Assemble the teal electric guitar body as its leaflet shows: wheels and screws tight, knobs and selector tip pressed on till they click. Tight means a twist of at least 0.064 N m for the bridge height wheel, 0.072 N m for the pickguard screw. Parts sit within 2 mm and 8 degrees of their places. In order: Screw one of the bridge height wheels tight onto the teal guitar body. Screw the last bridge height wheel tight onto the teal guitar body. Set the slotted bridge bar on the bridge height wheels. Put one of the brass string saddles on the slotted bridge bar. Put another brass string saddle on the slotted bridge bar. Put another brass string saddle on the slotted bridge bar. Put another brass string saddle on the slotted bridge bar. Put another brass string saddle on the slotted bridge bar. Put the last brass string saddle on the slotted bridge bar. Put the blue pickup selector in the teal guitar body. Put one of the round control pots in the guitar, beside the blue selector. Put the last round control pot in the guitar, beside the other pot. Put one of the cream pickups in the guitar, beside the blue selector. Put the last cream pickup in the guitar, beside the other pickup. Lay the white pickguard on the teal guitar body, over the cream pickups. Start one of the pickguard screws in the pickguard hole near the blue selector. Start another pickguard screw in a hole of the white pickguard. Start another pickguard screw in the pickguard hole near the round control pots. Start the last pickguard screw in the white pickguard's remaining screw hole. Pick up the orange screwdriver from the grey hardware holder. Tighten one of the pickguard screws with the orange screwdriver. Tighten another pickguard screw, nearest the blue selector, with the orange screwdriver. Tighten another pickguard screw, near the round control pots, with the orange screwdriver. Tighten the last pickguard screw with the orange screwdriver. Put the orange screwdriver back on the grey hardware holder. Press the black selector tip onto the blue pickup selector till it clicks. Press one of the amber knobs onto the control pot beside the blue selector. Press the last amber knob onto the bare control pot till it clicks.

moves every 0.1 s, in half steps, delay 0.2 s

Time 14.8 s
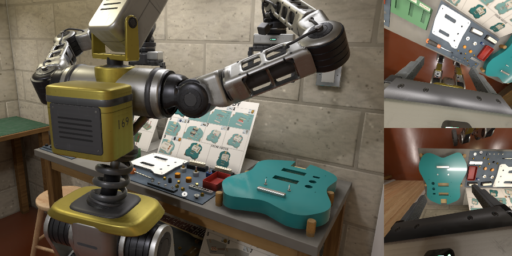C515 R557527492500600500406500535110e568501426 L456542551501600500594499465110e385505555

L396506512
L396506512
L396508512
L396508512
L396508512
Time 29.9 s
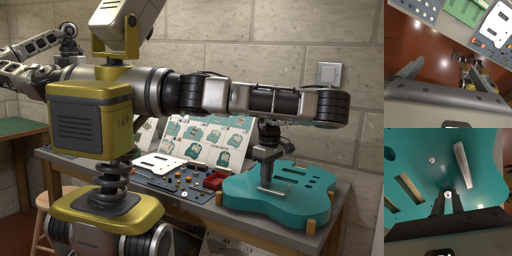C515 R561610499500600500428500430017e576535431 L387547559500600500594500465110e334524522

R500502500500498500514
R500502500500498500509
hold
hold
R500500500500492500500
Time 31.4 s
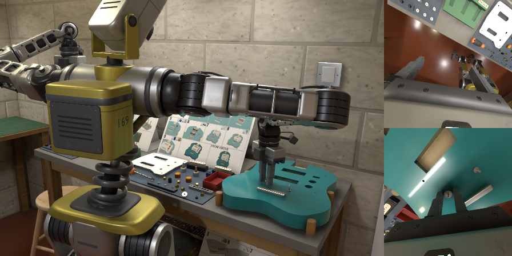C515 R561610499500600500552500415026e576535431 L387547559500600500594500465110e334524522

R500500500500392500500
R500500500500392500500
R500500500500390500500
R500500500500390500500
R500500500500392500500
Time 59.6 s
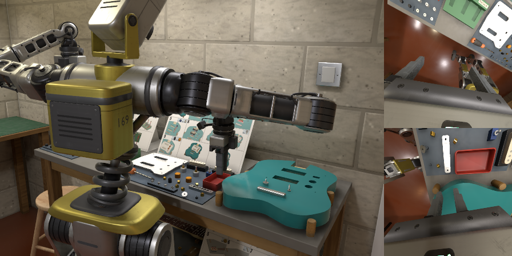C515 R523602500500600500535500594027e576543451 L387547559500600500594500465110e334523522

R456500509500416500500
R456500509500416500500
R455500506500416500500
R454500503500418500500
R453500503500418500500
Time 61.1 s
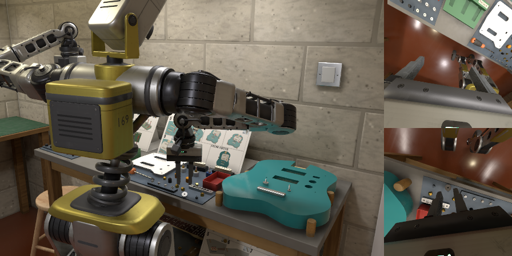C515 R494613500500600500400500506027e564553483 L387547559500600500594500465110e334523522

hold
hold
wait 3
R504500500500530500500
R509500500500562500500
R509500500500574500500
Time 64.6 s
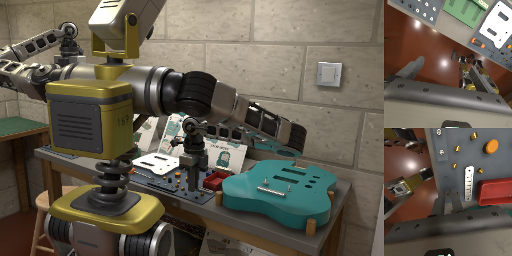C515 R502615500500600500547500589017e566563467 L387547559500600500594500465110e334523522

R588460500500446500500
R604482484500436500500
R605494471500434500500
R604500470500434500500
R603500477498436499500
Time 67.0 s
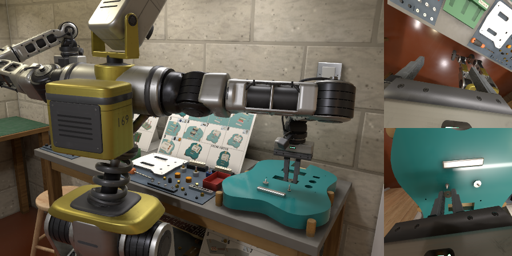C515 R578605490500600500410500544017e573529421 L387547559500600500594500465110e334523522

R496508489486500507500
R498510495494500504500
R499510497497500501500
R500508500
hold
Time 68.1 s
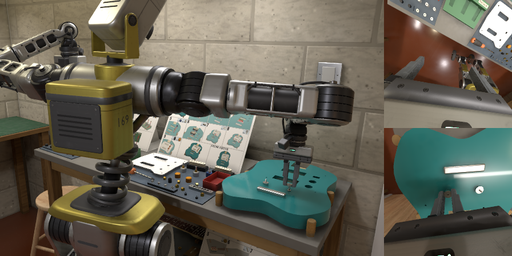C515 R577607488495599490410500544017e574531425 L387547559500600500594500465110e334523522

R500510500500500500515
R500506500500500500508
hold
hold
R500500500503500499500
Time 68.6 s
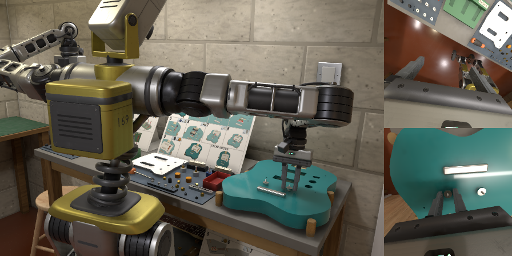C515 R577610488495599490410500544025e574532425 L387547559500600500594500465110e334523522

R500500500511500494500
R500500500520500489500
hold
R500500500505500498500
hold
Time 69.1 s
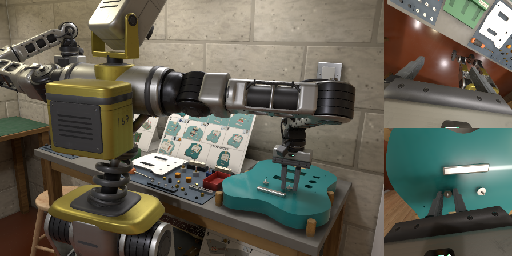C515 R577610488500600499410500544025e573529422 L387547559500600500594500465110e334523522

R500500500500500500475
hold
hold
hold
hold
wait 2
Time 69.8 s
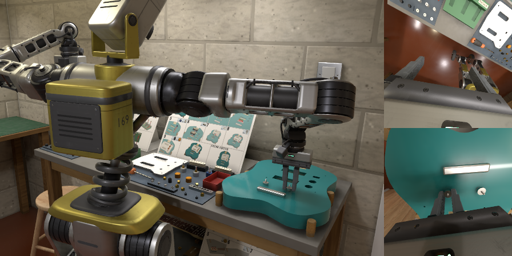C515 R577610488500600500410500544017e573529421 L387547559500600500594500465110e334523522

R500502500500508500500
R500502500500546500500
R500502500500586500500
R500502500500604500500
R500502500500608500500
R500502500500610500500
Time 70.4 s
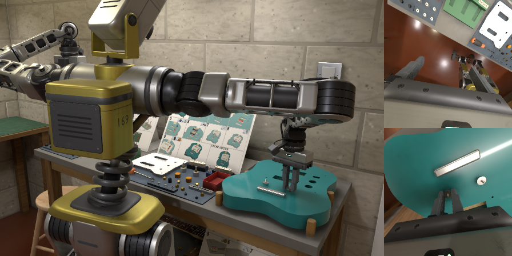C515 R577610488500600500437500578017e573529421 L387547559500600500594500465110e334523522

R500502500500610500500
R500502500500608500500
R499502502500608500500
R499502502500610500500
R499502502501610498500
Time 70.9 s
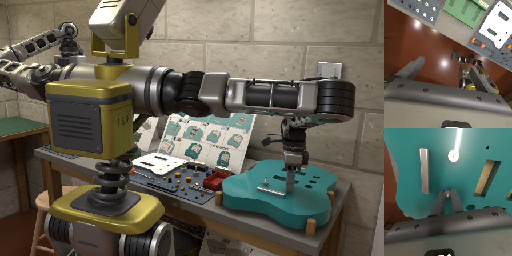C515 R577610488500600500534500594017e573529421 L387547559500600500594500465110e334523522

R499502502501608498500
R499502502502608501500
R499502502502610501500
R499502502500610500500
R499502502500608500500
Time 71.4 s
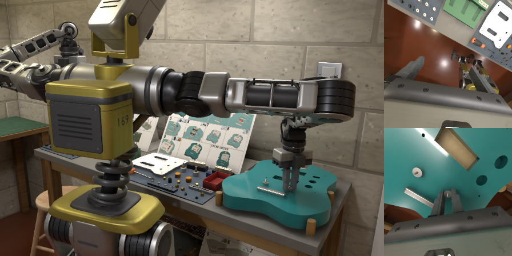C515 R577610488500600500598500519017e573528421 L387547559500600500594500465110e334523522

R499502502500608500500
R499502502500610500500
R499502502500610500500
R502502501500608500500e499508497 Le499500502
R502502501500608500500
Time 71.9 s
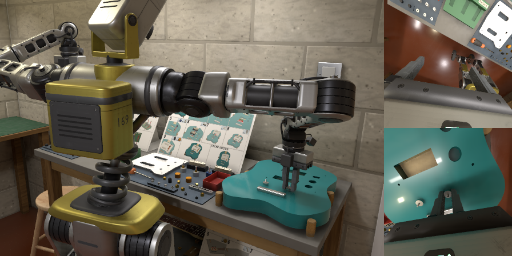C515 R577610488500600500566500425017e573528421 L387547559500600500594500465110e334523522

R502502501500610500500
R500502500500610500500
R500502500498608499500
R500502500498608499500
R500502500500610500500
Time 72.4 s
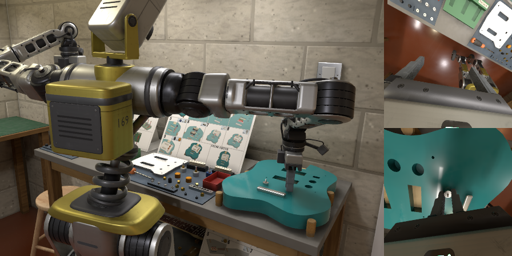C515 R577610488500600500470500405017e573529421 L387547559500600500594500465110e334523522

R500502500500602500500
R500502500500564500500
hold
hold
hold
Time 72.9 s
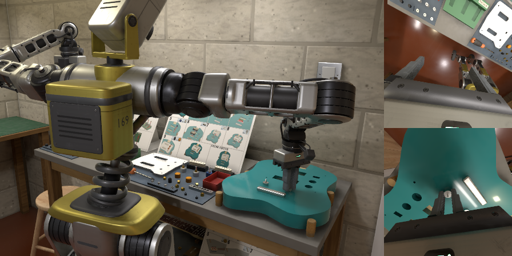C515 R577610488500600500411500455017e573529421 L387547559500600500594500465110e334523522

R500502500500500500514
R500502500500500500509
hold
hold
R500498500500474500500
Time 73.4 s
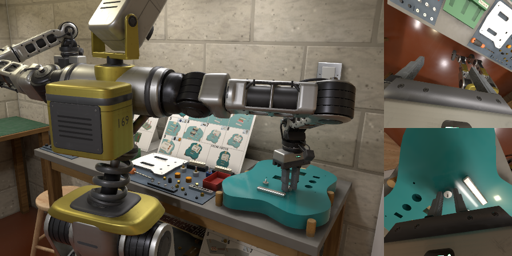C515 R577611488500600500411500455026e573529421 L387547559500600500594500465110e334524522

R500498500500430500500
R500498500500402500500
R500500500500392500500
R501500498500392500500
R500500500500392500500
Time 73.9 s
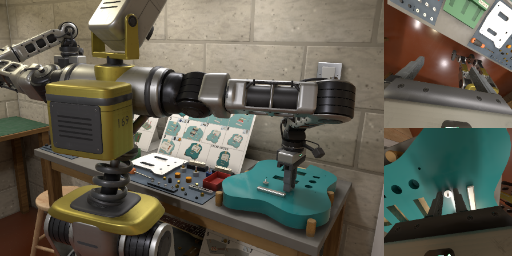C515 R577610488500600500447500415026e573529421 L387547559500600500594500465110e334523522

R502500501500390500500
R500500500500390500500
R500500500500392500500
R500500500500392500500
R500500500500390500500
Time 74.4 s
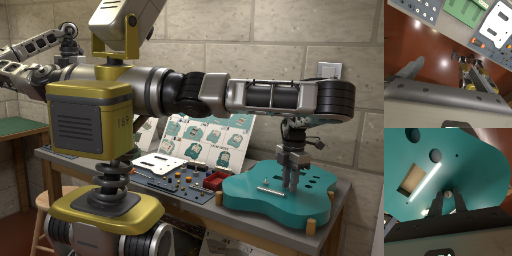C515 R577610488500600500545500411026e573529421 L387547559500600500594500465110e334523522

R500500500500390500500
R500500500500392500500
R500500500500392500500
R500500500502390501500
R500500500502390501500
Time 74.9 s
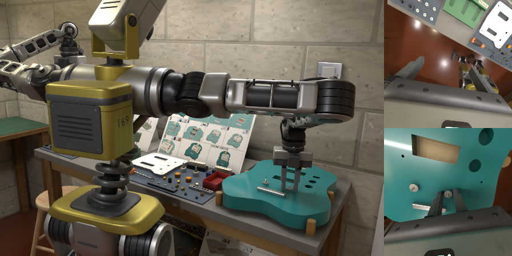C515 R577610488500600500600500493026e573528421 L387547559500600500594500465110e334523522

R500500500500392500500
R500500500500392500500
R500500500500390500500
R500500500500392500500e499508497 Le499500502
R500500500500392500500
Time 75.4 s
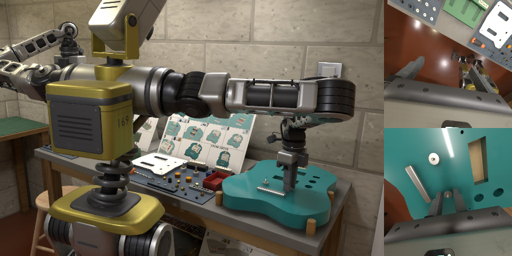C515 R577610488500600500557500582026e573528421 L387547559500600500594500465110e334523522

R502498501500390500500
R501500498500390500500
R500500500500392500500
R500500500500392500500
R500500500500390500500
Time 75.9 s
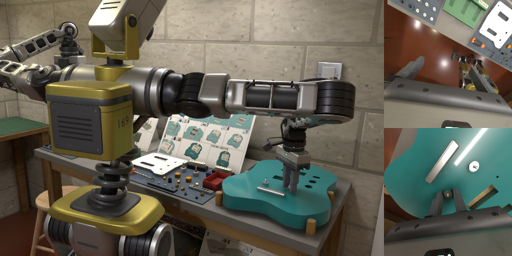C515 R577610488500600500459500591026e572529421 L387547559500600500594500465110e334524522

R500500500500416500500
R500500500500460500500
hold
hold
R500500500500500500474
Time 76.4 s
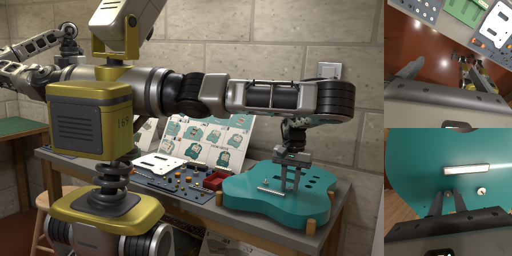C515 R577610488500600500410500544026e573529421 L387547559500600500594500465110e334524522

hold
hold
hold
R500500500500526500500
R500500500500570500500
R500502500500598500500
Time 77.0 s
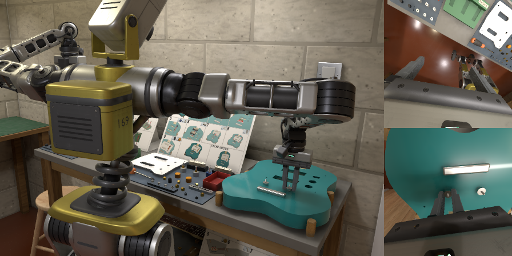C515 R577610488500600500410500543017e573529421 L387547559500600500594500465110e334524522

R500502500500606500500
R500502500500608500500
R500500500500610500500
R500500500500610500500
R500502500500608500500
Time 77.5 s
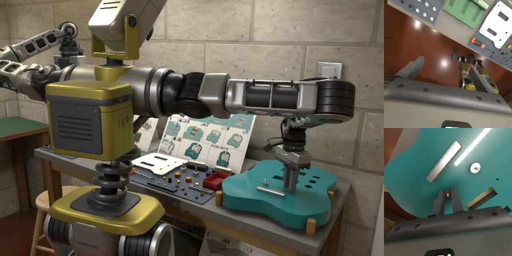C515 R577610488500600500473500596017e573529421 L387547559500600500594500465110e334524522

R500502500500608500500
R500500500500610500500
R500500500500610500500
R500500500500608500500
R500500500500608500500
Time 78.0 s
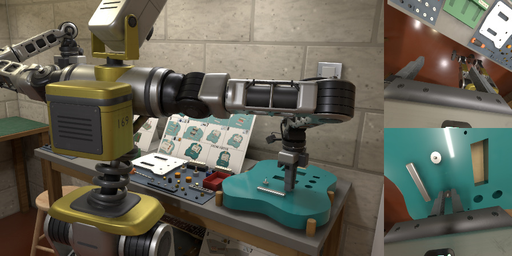C515 R577610488500600500569500572017e573528421 L387547559500600500594500465110e334524522

R500500500500610500500
R500500500500610500500
R500500500500608500500
R500500500500608500500
R500500500500610500500
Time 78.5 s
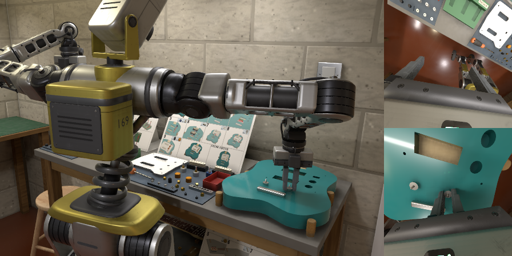C515 R577610488500600500597500478017e573528421 L387547559500600500594500465110e334524522

R500500500500610500500
R500500500500610500500
R500500500500608500500
R500500500500608500500
R500500500500610500500
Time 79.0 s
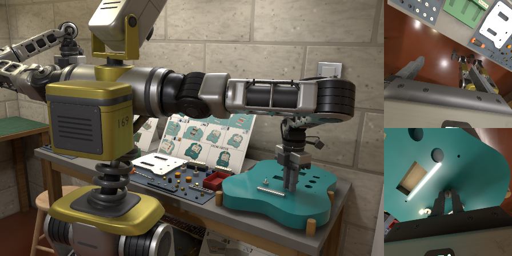C515 R577610488500600500531500405017e573528421 L387547559500600500594500465110e334524522

R500500500500610500500
R500500500500608500500e501508498 Le499500502
R500500500500608500500
R500500500500584500500
R500500500500542500500
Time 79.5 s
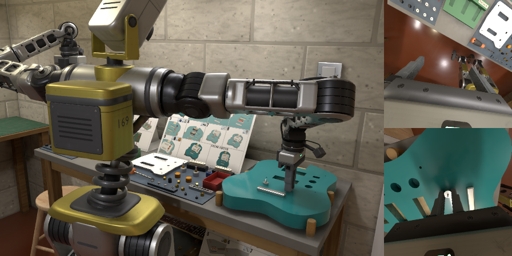C515 R577610488500600500435500424017e573529421 L387547559500600500594500465110e334524522

hold
hold
R500500500500500500514
R500500500500500500509
hold
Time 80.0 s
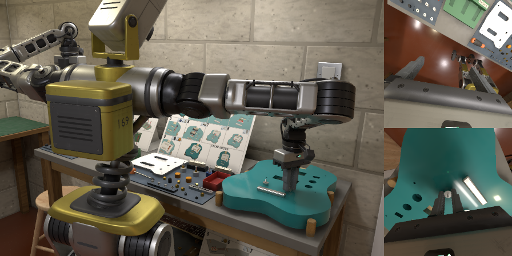C515 R577610488500600500411500455017e573529421 L387547559500600500594500465110e334524522

hold
R500500500500492500500
R500500500500454500500
R500500500500412500500
R500500500500394500500
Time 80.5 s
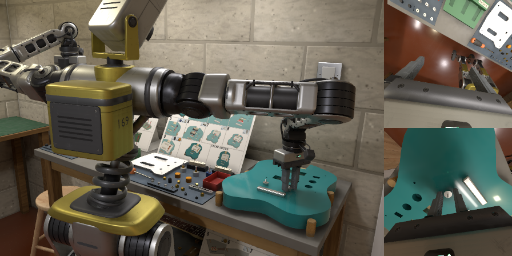C515 R577610488500600500412500453026e573529421 L387547559500600500594500465110e334524522

R500500500500392500500
R500500500500392500500
R500500500500390500500
R500500500500390500500
R500500500500392500500
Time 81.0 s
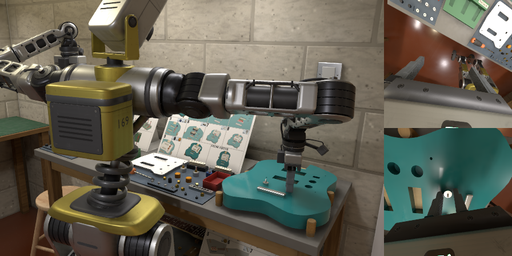C515 R577610488500600500485500401026e573529421 L387547559500600500594500465110e334524522

R500500500500392500500
R500500500500390500500
R500500500500390500500
R500500500500392500500
R500500500500392500500
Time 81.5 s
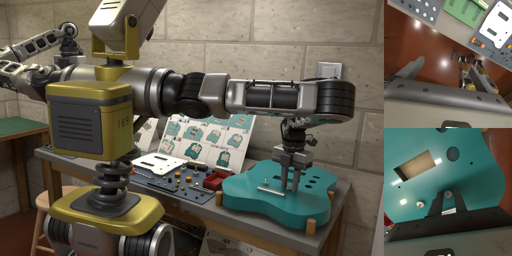C515 R577610488500600500577500437026e573529421 L387547559500600500594500465110e334524522

R500500500500390500500
R500500500500390500500
R500500500500392500500
R500500500500392500500
R500500500500392500500
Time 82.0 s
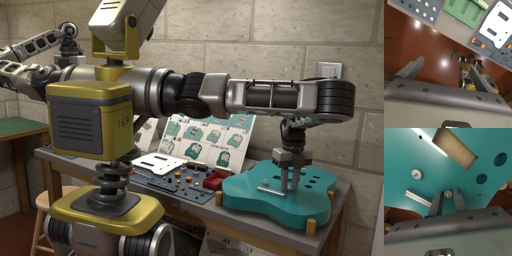C515 R577610488500600500594500534026e573528421 L387547559500600500594500465110e334524522

R500500500499392502500
R500500500499390502500
R500500500500390500500
R500500500500392500500
R500500500500392500500
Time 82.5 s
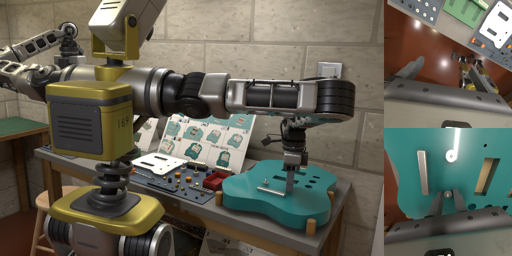C515 R577610488500600500519500598026e573528421 L387547559500600500594500465110e334524522

R500500500500390500500
R500500500500390500500
R500500500500398500500
R500500500500438500500
R500500500500478500500
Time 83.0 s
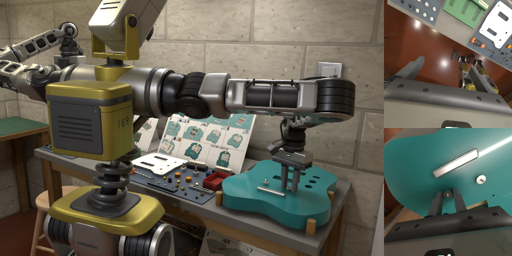C515 R577610488500600500426500567026e573528421 L387547559500600500594500465110e334524522

hold
R500500500500500500474
hold
hold
hold
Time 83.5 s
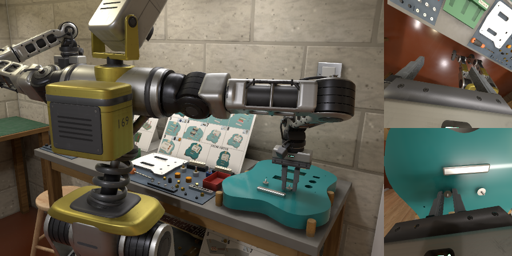C515 R577610488500600500410500543018e573528421 L387547559500600500594500465110e334524522

R500500500500508500500
R500500500500546500500e499508497 Le499500502
R500500500500588500500
R500500500500606500500
R500500500500608500500
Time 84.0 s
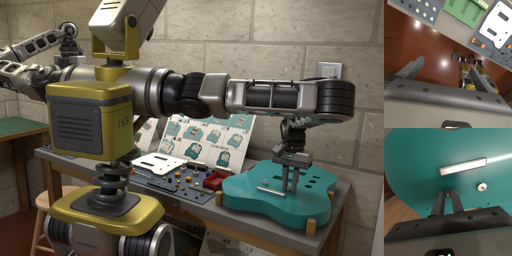C515 R577610488500600500423500564017e573528421 L387547559500600500594500465110e334524522

R500500500500608500500
R500500500500608500500
R500500500500610500500
R500500500500610500500
R500500500500608500500
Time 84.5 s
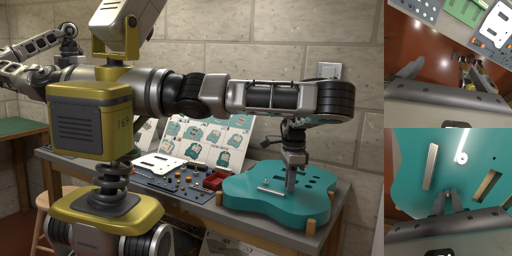C515 R577610488500600500514500599017e573529421 L387547559500600500594500465110e334524522

R500500500500608500500
R500500500500610500500
R500500500500610500500
R500500500500610500500
R500500500500608500500
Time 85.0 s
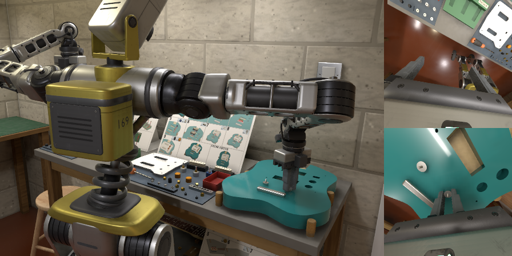C515 R577610488500600500592500538017e573529421 L387547559500600500594500465110e334524522

R500500500500608500500
R500500500500610500500
R500500500500610500500
R500500500500608500500
R500500500500608500500
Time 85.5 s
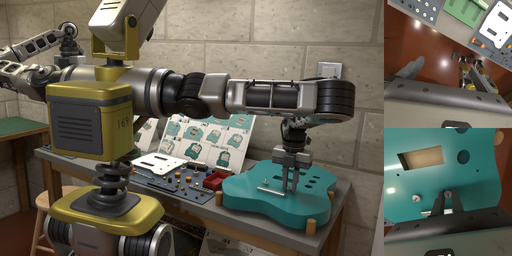C515 R577610488500600500580500440017e573528421 L387547559500600500594500465110e334524522

R500500500500610500500
R500500500500610500500
R500500500500608500500
R500500500500608500500
R500500500500610500500
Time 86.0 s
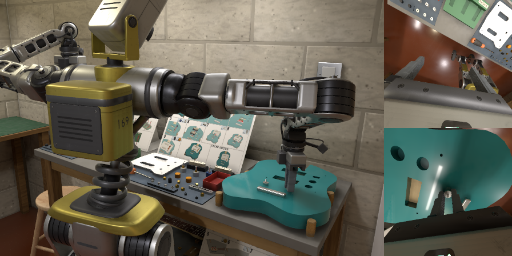C515 R577611488500600500490500400017e573528421 L387547559500600500594500465110e334524522

R500500500500610500500
R500500500500602500500
R500500500500562500500
R500500500500522500500
hold
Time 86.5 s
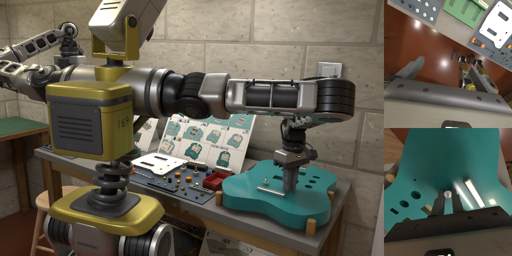C515 R577611488500600500413500451017e573528421 L387547559500600500594500465110e334524522

hold
R500500500500500500514
R500500500500500500509
hold
hold
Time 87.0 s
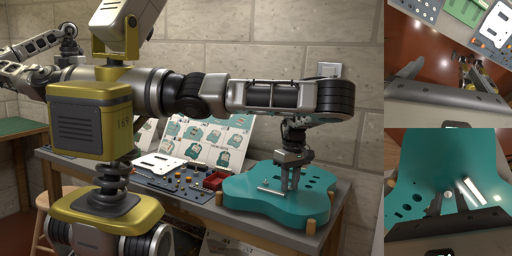C515 R577611488500600500411500455031e573528421 L387547559500600500594500465110e334524522

R500500500500492500500
R500500500500454500500
R500500500500414500500
R500500500500394500500
R500500500500390500500
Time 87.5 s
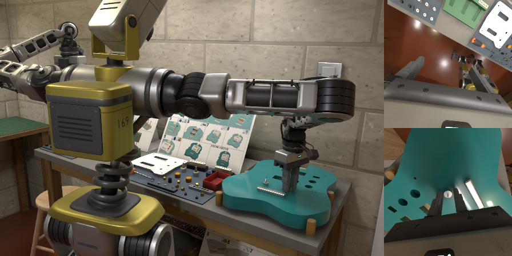C515 R577611488500600500424500435026e573528421 L387547559500600500594500465110e334524522

R500500500500392500500
R500500500500392500500
R500500500500390500500
R500500500500390500500
R500500500500392500500
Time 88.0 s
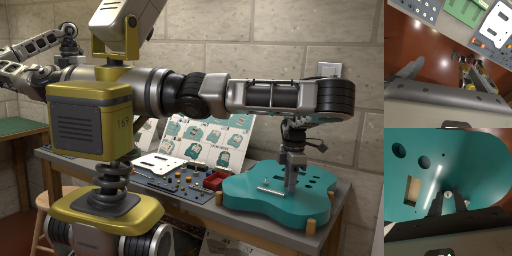C515 R577611488500600500516500401026e573528421 L387547559500600500594500465110e334524522

R500500500500392500500
R500500500500390500500
R500500500500390500500
R500500500500392500500
R500500500500392500500
